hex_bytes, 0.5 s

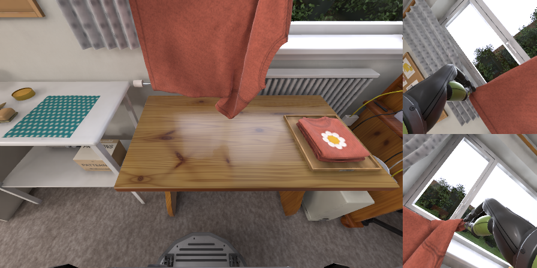R 195 -42 443, -8 59 80, -4 -81 59, 0, tips 16 42 125, 23 54 127, 4 46 124, -13 47 122, -28 49 109. L -133 -13 432, 1 61 79, -1 79 -61, 0, tips 12 -50 121, 21 -45 123, 4 -53 127, -13 -47 121, -28 -49 109. Base. Head 0 49. Camera 513, 0 75 66, 100 0 0

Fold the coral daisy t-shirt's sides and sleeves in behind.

6B5A51B227B68B4774FED8008008008008008008008008008008008008008008008CD56CAE585D849828FFF800800800800800800800800800800800800800800800800800800800800
